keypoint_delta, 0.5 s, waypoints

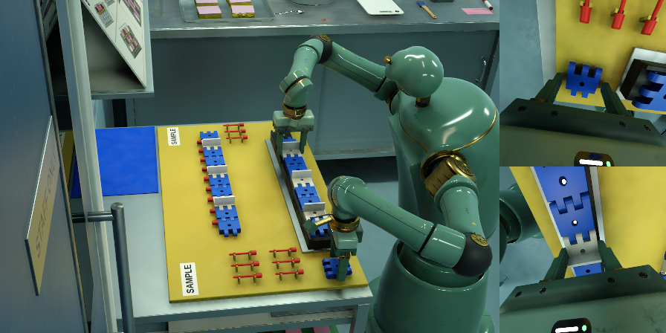R 158 1013 1613, 0 100 0, -99 0 -15, 55. L 250 1050 1161, 0 100 -1, -8 1 100, 72. Base. Camera 1083, 2 56 83, 100 -4 0

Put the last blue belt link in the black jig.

R499499500512499501490499498 L499498500503499470499499530 B500500500
